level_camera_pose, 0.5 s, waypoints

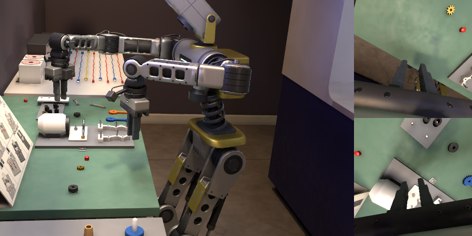R -402 524 1650, 0 100 0, 51 0 86, 22. L -98 515 1303, 0 100 0, -48 0 88, 26. Base. Camera 1547, 2 33 94, 100 -7 0
R399631663500600500551500586022 L476629576500600500452500588026 B500500500

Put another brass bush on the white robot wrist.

R379635688500600500574500567022
